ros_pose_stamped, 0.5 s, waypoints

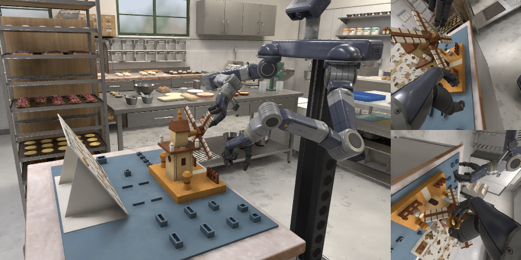R 536 -60 1131, 83 -22 -50, 14 97 -21, 27, tips 14 25 124, 24 67 125, 7 67 125, -10 43 56, -22 42 51. L 524 169 1020, 0 0 -100, -42 91 0, 45, tips 15 -17 124, 24 -76 125, 6 -77 126, -10 -40 66, -21 -39 59. Base. Camera 1132 979 1448, -45 -85 -28, -88 47 1
right_pose: {position: {x: 0.5357, y: -0.0604, z: 1.1314}, orientation: {x: 0.009, y: 0.867, z: -0.125, w: 0.483}}
right_gripper: {position: 0.0268}
right_thumb: {thumb_x: 0.0142, thumb_y: 0.0254, thumb_z: 0.1243}
right_index: {index_x: 0.0238, index_y: 0.0674, index_z: 0.1255}
right_middle: {middle_x: 0.0067, middle_y: 0.0671, middle_z: 0.1248}
right_ring: {ring_x: -0.0097, ring_y: 0.0432, ring_z: 0.0557}
right_little: {little_x: -0.0219, little_y: 0.0415, little_z: 0.0508}
left_pose: {position: {x: 0.5237, y: 0.1694, z: 1.0204}, orientation: {x: -0.215, y: 0.977, z: 0.000, w: 0.001}}
left_gripper: {position: 0.0446}
left_thumb: {thumb_x: 0.0146, thumb_y: -0.0168, thumb_z: 0.1244}
left_index: {index_x: 0.0239, index_y: -0.0760, index_z: 0.1254}
left_middle: {middle_x: 0.0065, middle_y: -0.0768, middle_z: 0.1256}
left_ring: {ring_x: -0.0098, ring_y: -0.0402, ring_z: 0.0660}
left_little: {little_x: -0.0212, little_y: -0.0387, little_z: 0.0595}
base: {forward: 0.0000, left: 0.0000, turn_left: 0.000}

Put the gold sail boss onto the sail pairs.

right_pose: {position: {x: 0.5287, y: -0.0251, z: 1.1276}, orientation: {x: -0.130, y: 0.794, z: -0.148, w: 0.575}}
right_gripper: {position: 0.0121}
right_thumb: {thumb_x: 0.0150, thumb_y: 0.0364, thumb_z: 0.1214}
right_index: {index_x: 0.0238, index_y: 0.0635, index_z: 0.1245}
right_middle: {middle_x: 0.0060, middle_y: 0.0622, middle_z: 0.1238}
right_ring: {ring_x: -0.0098, ring_y: 0.0434, ring_z: 0.0556}
right_little: {little_x: -0.0216, little_y: 0.0415, little_z: 0.0508}
left_pose: {position: {x: 0.5238, y: 0.1694, z: 1.0203}, orientation: {x: -0.215, y: 0.977, z: 0.000, w: 0.000}}
left_gripper: {position: 0.0447}
left_thumb: {thumb_x: 0.0147, thumb_y: -0.0167, thumb_z: 0.1244}
left_index: {index_x: 0.0238, index_y: -0.0769, index_z: 0.1253}
left_middle: {middle_x: 0.0064, middle_y: -0.0768, middle_z: 0.1256}
left_ring: {ring_x: -0.0099, ring_y: -0.0403, ring_z: 0.0662}
left_little: {little_x: -0.0210, little_y: -0.0388, little_z: 0.0595}
base: {forward: -0.0001, left: 0.0000, turn_left: 0.000}
